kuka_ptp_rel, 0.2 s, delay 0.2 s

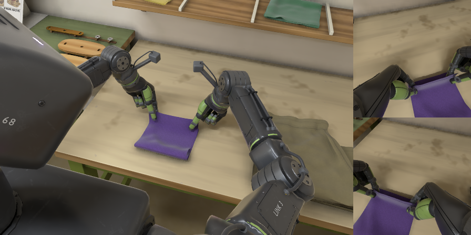R joints 62 21 -55 62 66 -73 46, 601 -90 31, -37 46 -81, 90 -5 -44, 0, tips 14 38 125, 16 53 126, 6 45 62, -10 43 56, -22 42 51. L joints 60 12 -48 58 56 -76 47, 605 35 32, -37 -46 -81, -90 -5 44, 0, tips 15 -40 126, 18 -54 126, 6 -45 63, -11 -43 56, -22 -42 51. Torso joints 384. Base. Camera -74 -209 696, 71 18 -68, 28 -96 3

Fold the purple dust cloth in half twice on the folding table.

R: PTP_REL {A1 0.00, A2 -0.02, A3 0.01, A4 -0.05, A5 0.00, A6 0.01, A7 -0.03}
R: GRIP(0.3)
L: PTP_REL {A1 0.01, A2 -0.02, A3 -0.01, A4 -0.05, A5 0.01, A6 0.02, A7 -0.02}
